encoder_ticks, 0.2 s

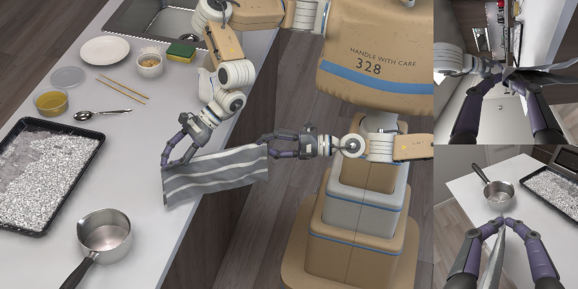R joints 117 47 -125 100 -73 -39 -89, 536 -506 1090, 60 -54 -59, -67 -75 0, 0, tips 0 -11 148, 0 4 148. L joints 52 -12 -73 69 -11 -4 46, 394 -290 1082, 22 -97 -7, -1 7 -100, 0, tips 0 2 146, 0 -11 148. Torso joints 554. Camera 1513 -12 2239, -66 -24 -71, -32 95 -2
3384,2587,623,3184,1212,1601,1038,0,0,-11,148,0,4,148,2642,1915,1216,2835,1928,2007,2571,0,0,2,146,0,-11,148,554

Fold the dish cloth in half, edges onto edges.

3384,2586,623,3184,1212,1601,1039,0,0,11,137,0,-23,133,2642,1915,1216,2835,1928,2006,2571,0,0,-30,123,0,36,111,554
